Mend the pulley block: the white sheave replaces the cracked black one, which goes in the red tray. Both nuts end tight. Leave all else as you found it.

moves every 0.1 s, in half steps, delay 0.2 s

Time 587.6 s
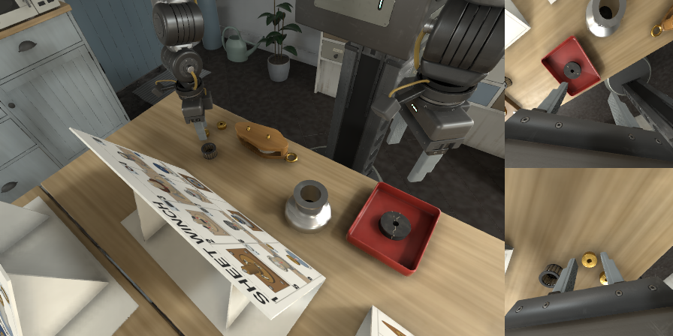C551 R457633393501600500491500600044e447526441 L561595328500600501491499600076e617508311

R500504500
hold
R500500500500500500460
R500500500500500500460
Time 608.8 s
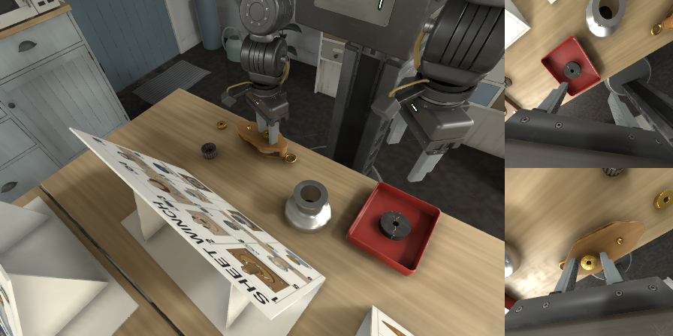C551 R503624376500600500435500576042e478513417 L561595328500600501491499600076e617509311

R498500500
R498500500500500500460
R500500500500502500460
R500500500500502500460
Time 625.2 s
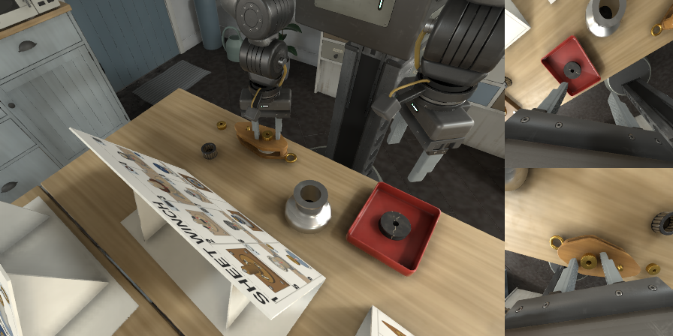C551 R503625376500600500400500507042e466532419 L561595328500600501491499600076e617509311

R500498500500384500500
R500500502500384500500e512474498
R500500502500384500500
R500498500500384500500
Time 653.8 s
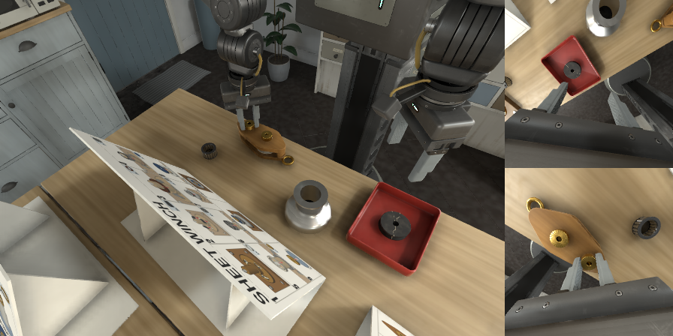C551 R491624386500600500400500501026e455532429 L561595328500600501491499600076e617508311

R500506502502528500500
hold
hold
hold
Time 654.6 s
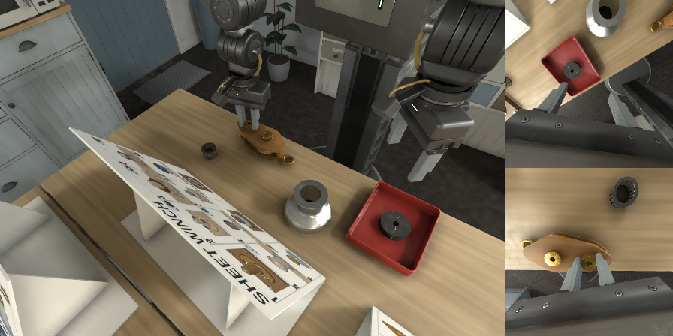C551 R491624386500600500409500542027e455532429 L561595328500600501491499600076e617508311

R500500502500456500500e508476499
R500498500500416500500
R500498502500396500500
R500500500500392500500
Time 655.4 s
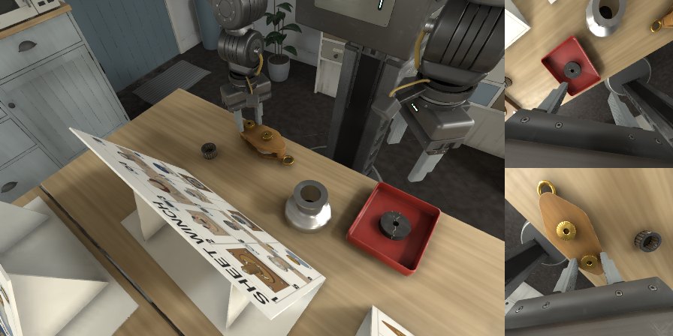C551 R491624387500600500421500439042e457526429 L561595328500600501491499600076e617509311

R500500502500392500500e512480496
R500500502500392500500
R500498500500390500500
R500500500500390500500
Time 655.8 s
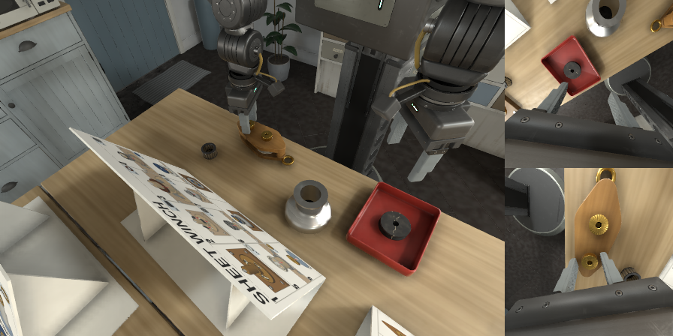C551 R491624387500600500486500401042e459522428 L561595328500600501491499600076e617508311

R500500498500392500500e513480496
R500500500500392500500
R500500500500390500500
R500500500500392500500e513480496
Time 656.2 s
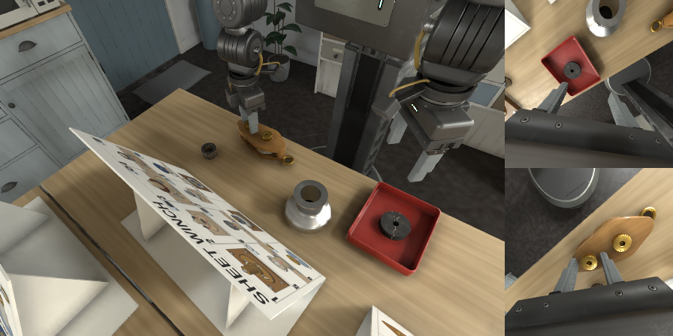C551 R491624387500600500560500420042e461518427 L561595328500600501491499600076e617509311

R500500500500392500500
R500500500500390500500
R500500500500388500500e515482495
R500500502500390500500
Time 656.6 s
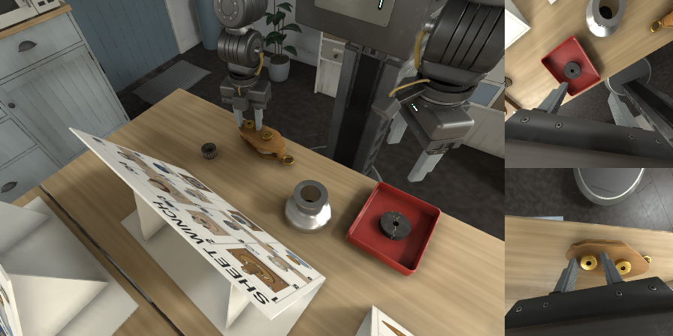C551 R491624387500600500599500485042e464515426 L561595328500600501491499600076e617508311

R500498502500390500500e504492501
R500498500500390498500e491506506
R498500500500390498500
R498500500500390500500
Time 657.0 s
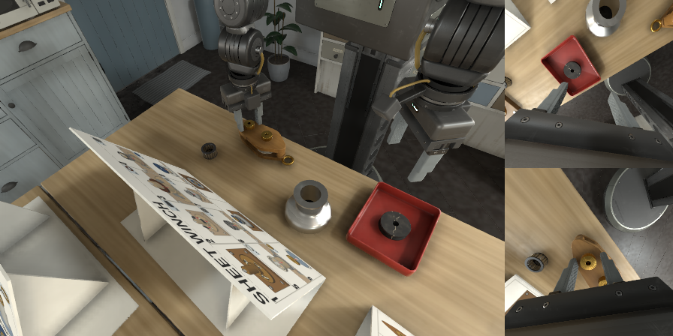C551 R491624387500600500586500552042e466512426 L561595328500600501491499600076e617509311

R500500500500390500500e500502498
R502500500500390500500
R500500500500390500500e496504501
R500500500500390500500e498502500
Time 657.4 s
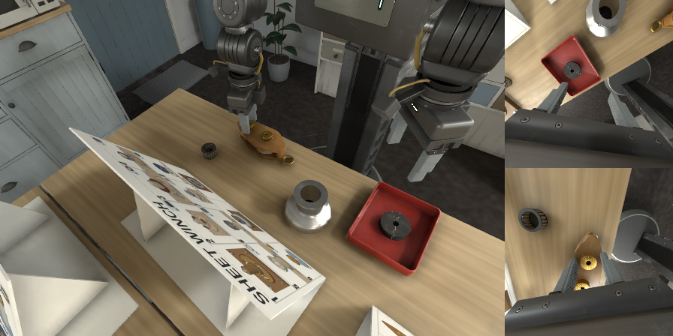C551 R491624387500600500524500597042e466513426 L561595328500600501491499600076e617508311

R500500502500390500500
R500500500500398500500
R500498500500434500500
R500498500500474500500
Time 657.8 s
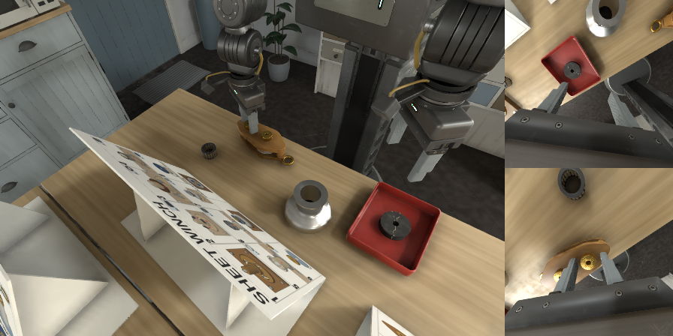C551 R491624387500600500442500581042e466512426 L561595328500600501491499600076e617508311

R500500500
R500500500500500500460
R500500500500500500460
R500500500500500500460
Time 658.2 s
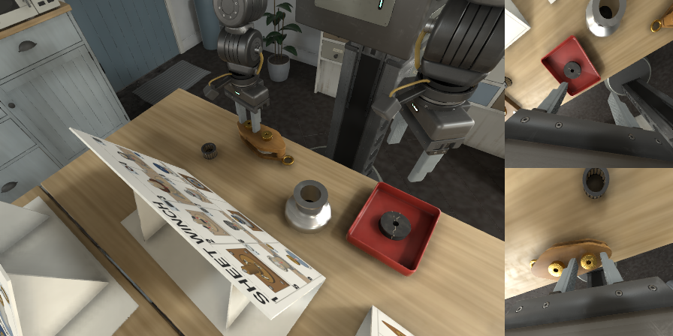C551 R491624387500600500432500574042e467512426 L561595328500600501491499600076e617508311

R500500500500502500469
hold
R500500500500500500500
hold
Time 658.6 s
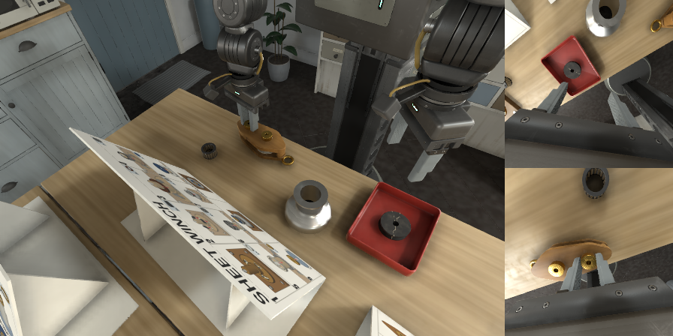C551 R491624387500600500433500574027e467512426 L561595328500600501491499600076e617508311

hold
R500504500500512500500
R500506500500528500500
R500506500500562500500
R500506502500596500500
R500506502500612500500
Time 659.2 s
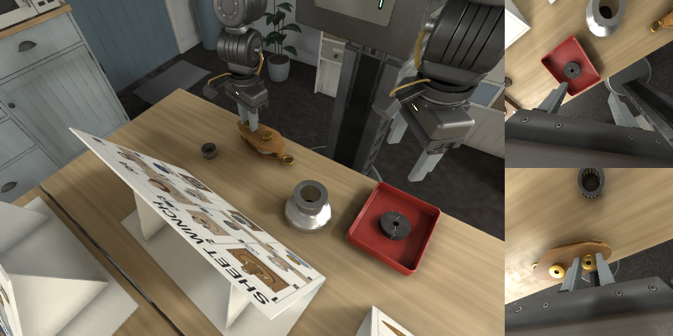C551 R491624387500600500444500583027e466513426 L561595328500600500491499600076e617508311

R500506500500616500500e486522502
R500506500500618500500
R500506502500616500500
R500508500500616500500
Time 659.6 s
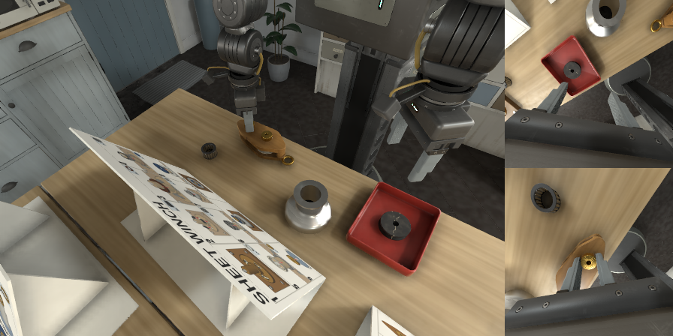C551 R491624387500600500518500598027e462517427 L561595328500600501491499600076e617509311

R500506500500618500500e488522502
R500506502500618500500
R500506502500616500500
R500506502500616500500
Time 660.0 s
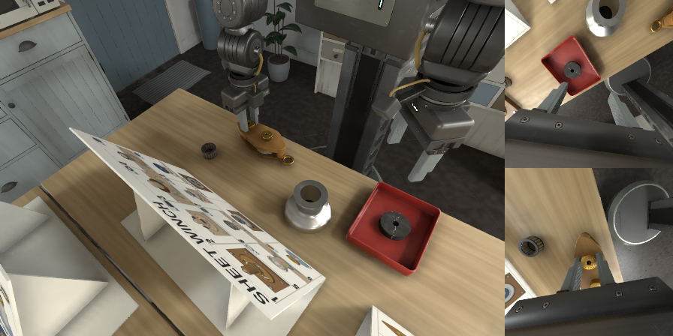C551 R491624386500600500585500553027e460521428 L561595328500600501491499600076e617509311

R500506502500616500500e490522502
R500506502500616500500
R500506502500616498500
R500506502500618498500
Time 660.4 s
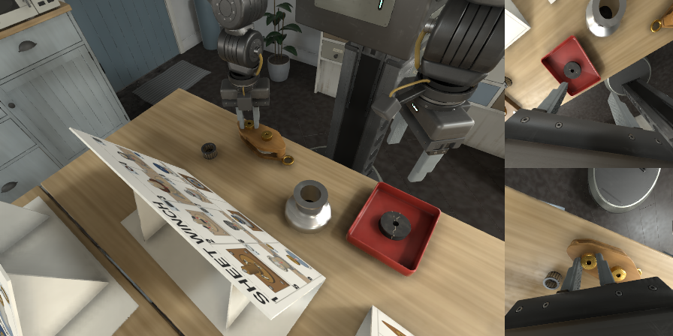C551 R491624387500600500599500484027e458524428 L561595328500600501491499600076e617509311

R500506502500616500500e492522501
R500506502500616500500
R500506502500616500500
R500506500500618498500e498508500
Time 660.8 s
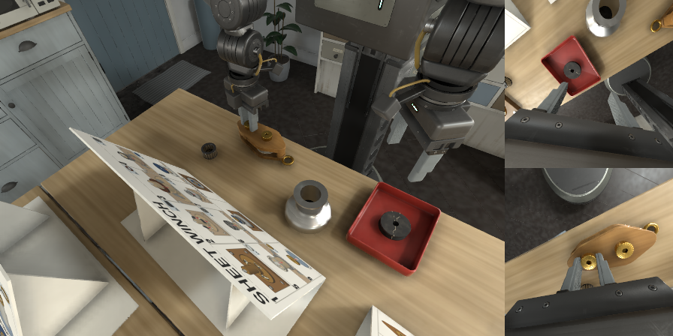C551 R491624387500600500547500412027e456529429 L561595328500600501491499600076e617509311

R500506500500616498500e504496497
R500506500500616500500
R500506500500616500500e496512501
R500506500500616500500e500500500
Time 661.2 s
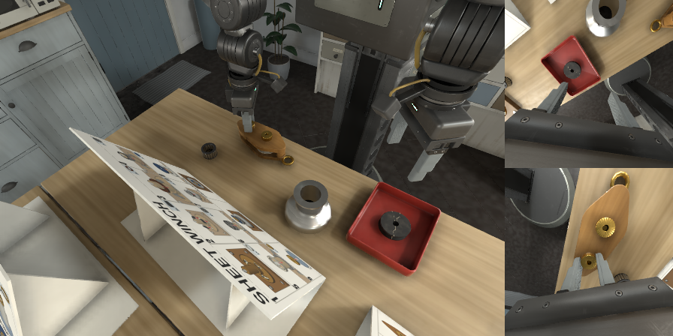C551 R491624387500600500476500403027e455530429 L561595328500600500491500600076e617509311

R500506500500616500500
R500506500500616500500e496512501
R500506500500616500500e498504500
R500506500500616500500e500496500
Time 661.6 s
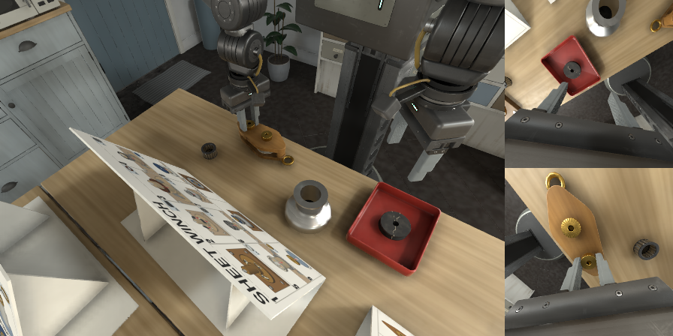C551 R491624387499600500408500461027e455531429 L561595328500600500491499600076e617509311

R500506500500608500500
R500506500500572500500
hold
hold
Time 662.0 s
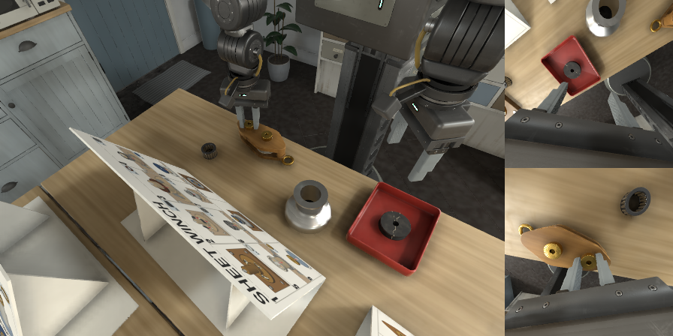C551 R491624387500600500405500530027e455531429 L561595328500600501491499600076e617509311

hold
R500504500500500500516
R500502500
hold
R500502500500494500500
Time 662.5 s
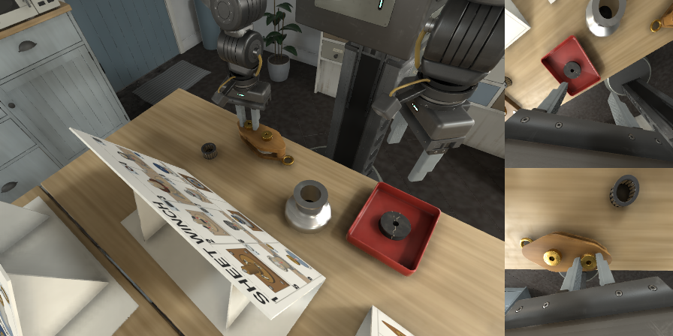C551 R491624387500600500409500541027e455532429 L561595328500600501491499600076e617509311

R500500500500458500500e502488500
R500498500500418500500
R500498502500396500500
R500500502500390500500e508480499
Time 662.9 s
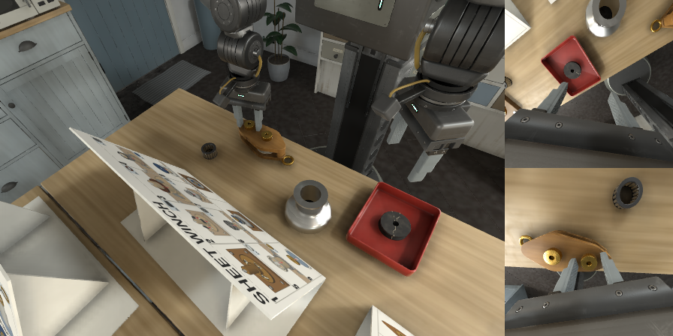C551 R491625387500600501405500531043e455531429 L561595328500600501491499600076e617508311

R500500500500390500500
R500498500500390500500
R500500502500392500500e508480499
R500500502500392498500
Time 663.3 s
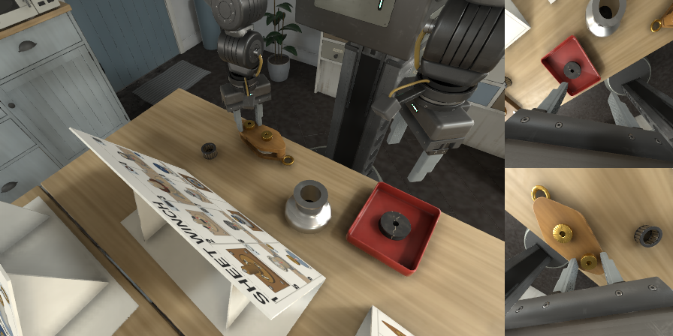C551 R491624387499600500415500447043e457526428 L561595328500600501491499600076e617509311

R500500500500390500500
R500500500500390500500e512478496
R500498500500392500500
R500498500500392500500
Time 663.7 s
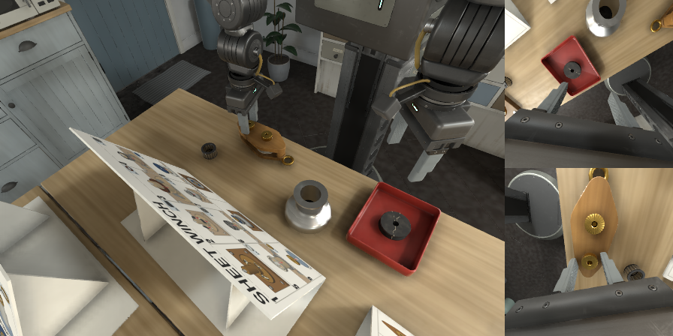C551 R491624387500600500477500403043e459522428 L561595328500600501491499600076e617509311

R500500500500390500500e510480498
R500500500500392500500
R500500500500390500500
R500500500500390500500e514478498
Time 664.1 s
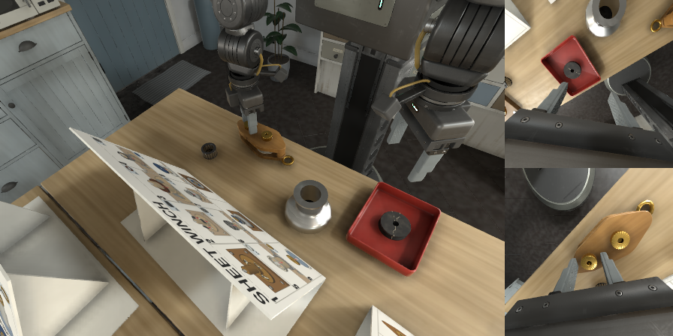C551 R491624387500600500552500415043e462518427 L561595328500600501491499600076e617508311

R498500500500390500500
R500498500500390500500
R500498500500390498500e515480495
R500500500500390498500e502494500
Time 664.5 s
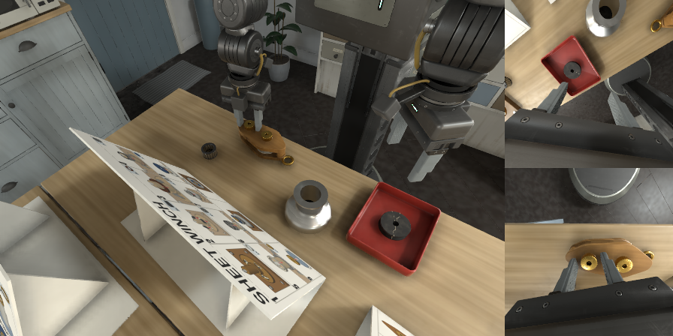C551 R491624387500600500597500476043e465514426 L561595328500600501491499600076e617509311

R500498500500392500500
R500500500500392500500e500500500
R498500500500390500500e496504503
R500500500500390500500
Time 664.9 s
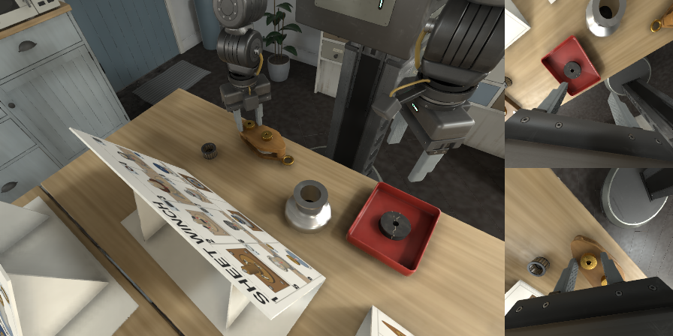C551 R491624387500600500586500552043e466513426 L561595328500600501491499600076e617508311

R500500500500392500500e498502500
R500500500500392500500
R500502502500390500500
R500500502500390500500
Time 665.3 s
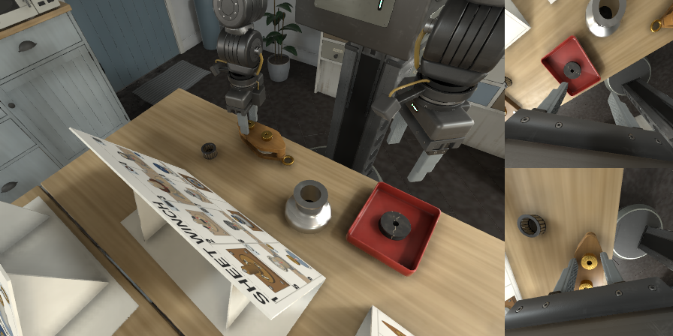C551 R491624387500600500524500597043e465513426 L561595328500600501491499600076e617508311

R500498502500390500500
R500498500500398500500
R500500500500434500500
hold
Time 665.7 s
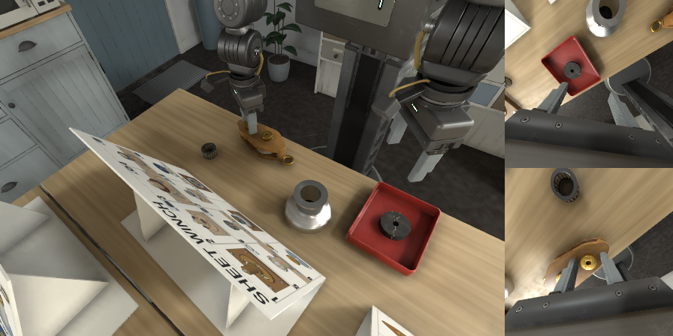C551 R491624387500600500449500586043e468510425 L561595328500600501491499600076e617508311

R500500500
R500498500500500500460
R500498500500500500460
R502500500500500500460
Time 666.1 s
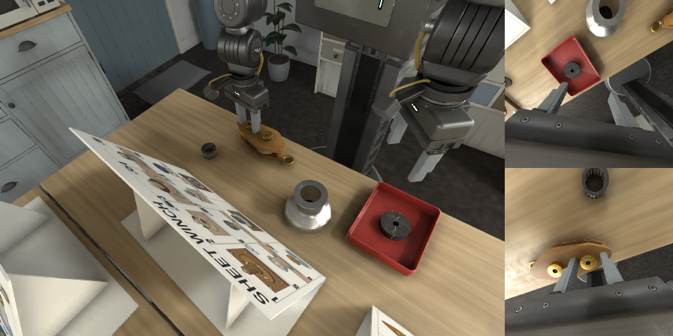C551 R491624387500600500433500574043e469510425 L561595328500600501491499600076e617508311

R500500500500500500460
hold
hold
hold
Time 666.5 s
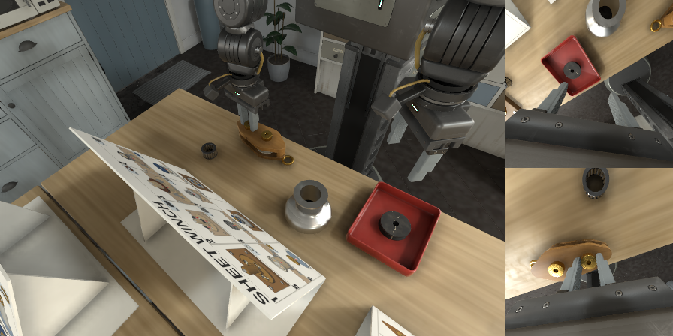C551 R491624387500600500432500574027e469510425 L561595328500600501491499600076e617508311

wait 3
R500504502500512500500
R500508502500530500500
R500508502500564500500
R500508502500594500500
R500508502500612500500
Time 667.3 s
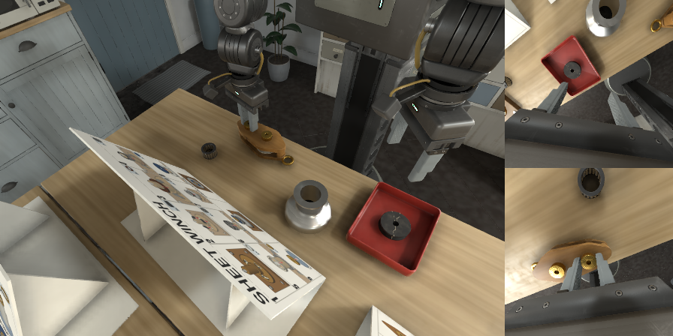C551 R491624387500600500440500580027e468510425 L561595328500600501491499600076e617508311

R500508502500616498500
R500508502500618498500
R500508500500618500500e486522502
R500508500500616500500e490522500
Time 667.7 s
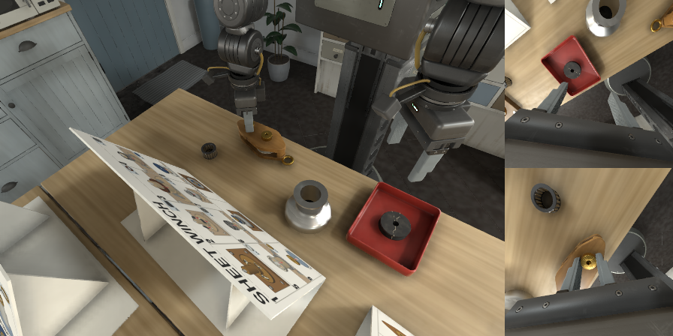C551 R491624387500600500508500600027e464514426 L561595328500600501491499600076e617509311

R502508500500616500500e486524502
R500508500500618500500e484526503
R500508500500616500500e486526502
R500508500500616500500e486526502
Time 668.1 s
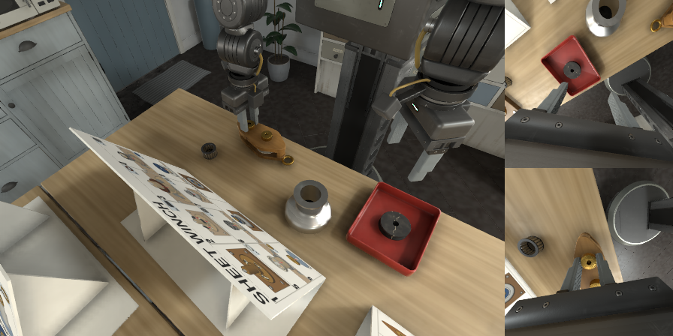C551 R491624387500600500579500562027e462518427 L561595328500600501491499600076e617509311

R500508500500618500500e488526502
R500508500500616500500e488524502
R500508502500616500500
R500508500500616500500
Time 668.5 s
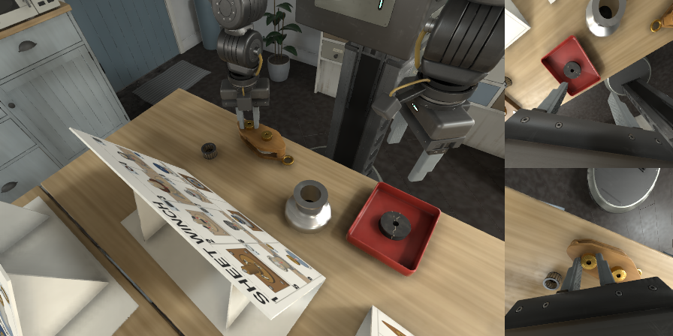C551 R491624387500600500596500473027e458523428 L561595328500600501491499600076e617509311

R500508500500616500500
R500508500500618500500
R500508500500616500500e492520501
R500506500500616500500
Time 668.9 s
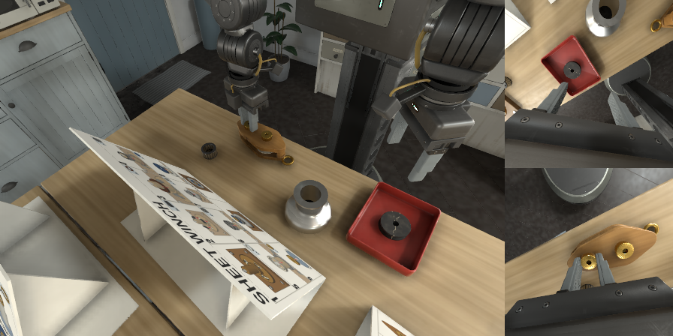C551 R491624387500600500555500417027e456527429 L561595328500600501491499600076e617509311

R500506500500616500500
R500506500500618500500e502504498
R500506500500616500500
R500506500500616500500e498506500
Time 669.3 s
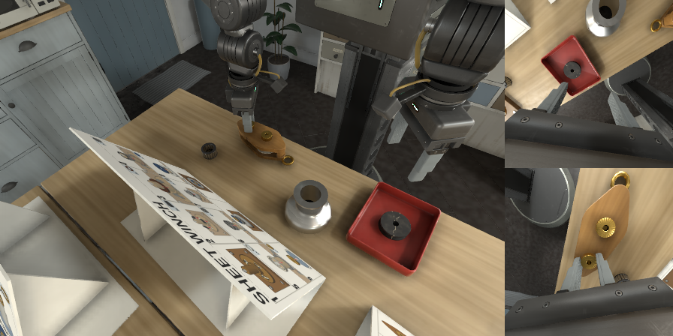C551 R491624387500600500466500406027e455530429 L561595328500600501491499600076e617509311

R500506500500616500500e498504500
R500506500500616500500e502500498
R500506500500618500500e498506500
R500506500500618500500
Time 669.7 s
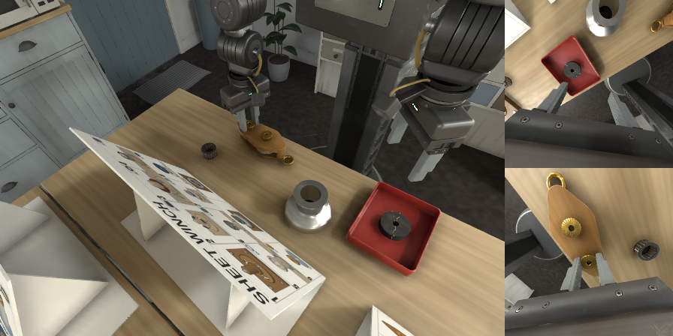C551 R491624387500600500408500461027e455530429 L561595328500600500491499600076e617508311

R500506500500608500500
R500506500500570500500
hold
R500506500500506500500
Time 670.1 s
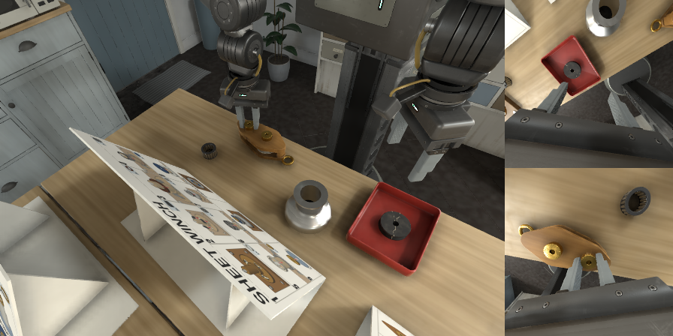C551 R491624387500600500407500536027e454533429 L561595328500600501491499600076e617509311

hold
hold
R500504500500500500515
R500500500
hold
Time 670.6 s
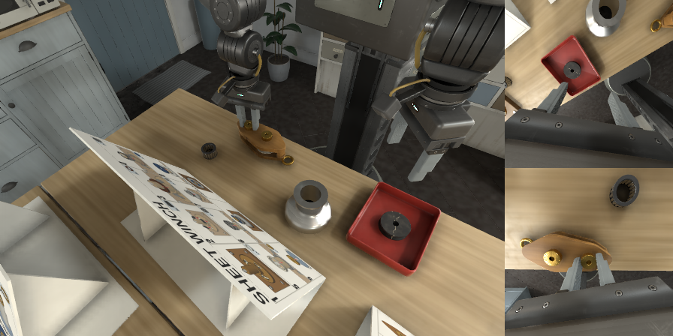C551 R491624387500600500409500542027e454534429 L561595328500600501491499600076e617509311

R500500500500494500500
R500500502500454500500e502488500
R500500502500412500500
R500500500500390500500e506476499
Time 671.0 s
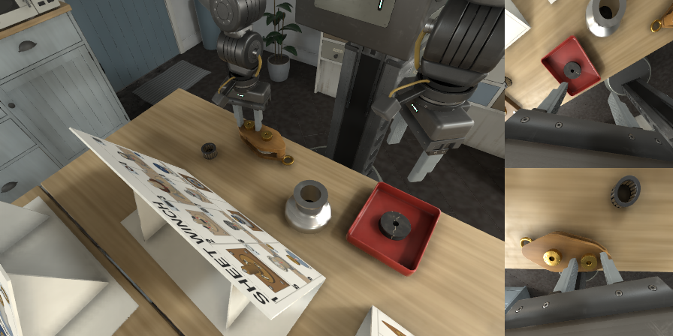C551 R491624387500600500407500537042e454534429 L561595328500600501491499600076e617509311

R500500500500384500500
R500498500500382500500
R500498502500382500500e508478499
R500498500500384500500
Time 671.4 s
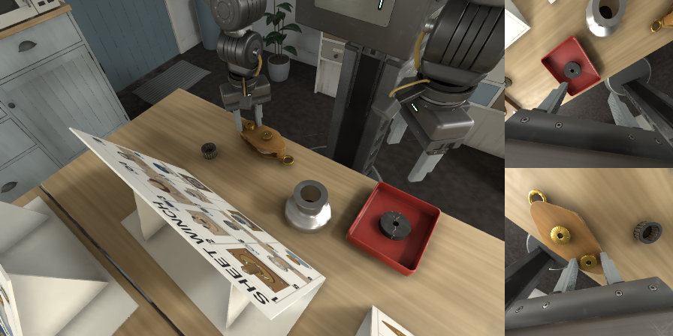C551 R491624387500600500412500452042e456529429 L561595328500600501491499600076e617509311

R500500500500384500500
R500500500500384500500e508478499
R498500500500384500500
R500500500500384500500
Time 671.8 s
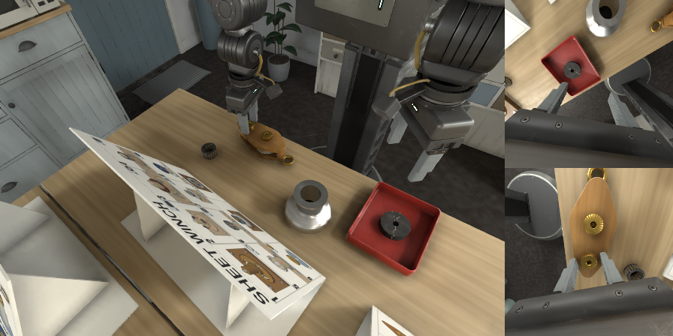C551 R491624387500600500477500403042e458524428 L561595328500600501491499600076e617508311

R500500500500392500500e512480496
R500500500500432500500
R500498500500472500500
hold
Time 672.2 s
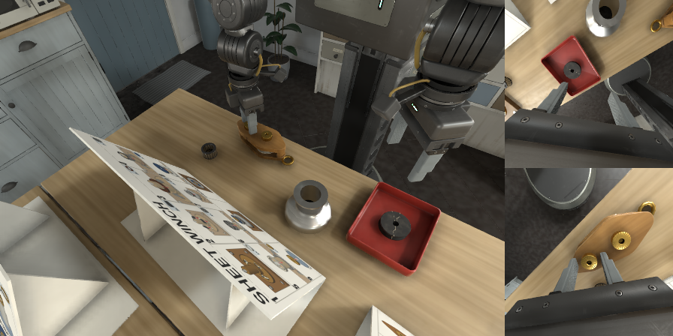C551 R491624387500600500546500411042e460521428 L561595328500600501491499600076e617508311

R500500500500500500460
R500500500500502500460
R500500500500502500460
R500500500500500500464
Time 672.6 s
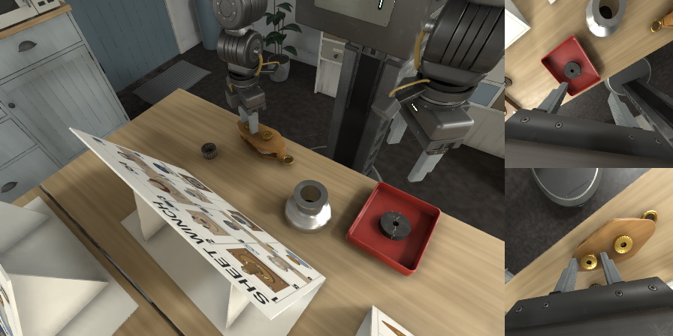C551 R491624387500600500548500412036e460521427 L561595328500600501491499600076e617508311

hold
hold
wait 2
R500506502500508500500
R500510502500520500500
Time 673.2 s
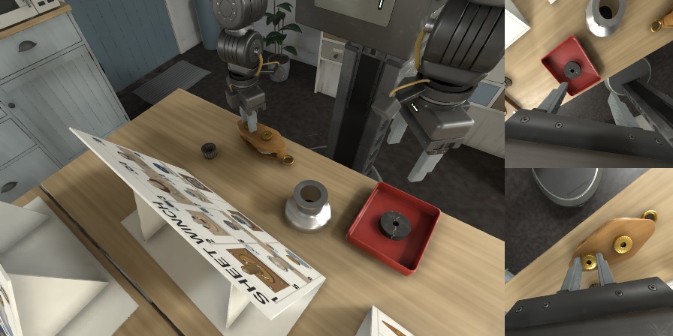C551 R491624387500600500548500412027e460521428 L561595328500600501491499600076e617508311

R500512502500544500500
R500512502500568498500
R500512502500580498500e492520501
R500512502500582500500
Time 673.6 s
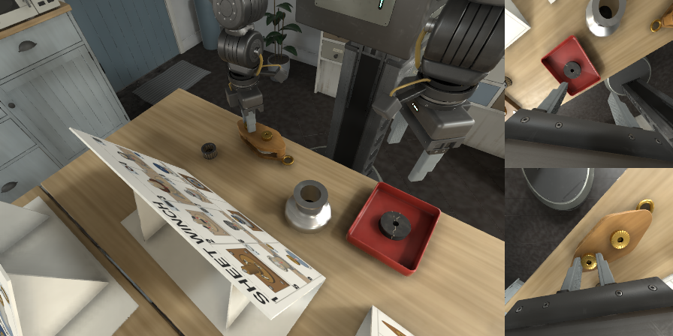C551 R491624387500600500520500402026e459523428 L561595328500600501491499600076e617508311

R500510502502582500500
R500510502502582500500
R500510502500584498500
R500510502500584500500e494522499
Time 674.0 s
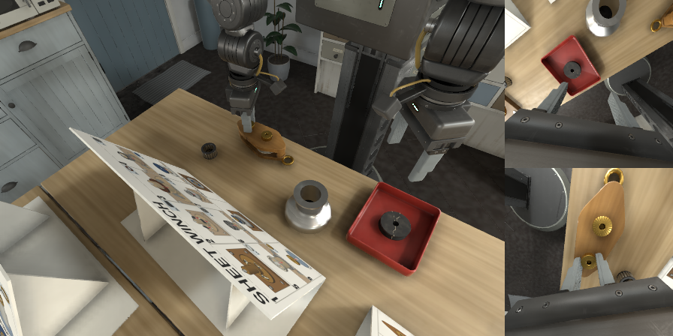C551 R491624387500600500463500407026e457525428 L561595328500600501491499600076e617509311

R500510502500582500500e496516499
R500510502500580500500e496518499
R500510502500566498500e496516501
R500510502500550498500e496516501
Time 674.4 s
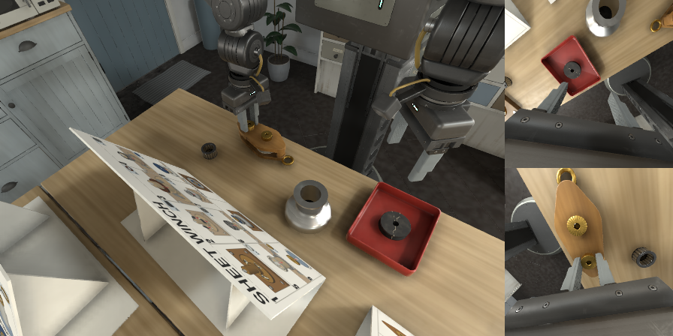C551 R491624387499600500418499442026e456528429 L561595328500600501491499600076e617508311

R500510502502542500500
R500508500502540500500
R500508500500540500500
R500508502500538500500
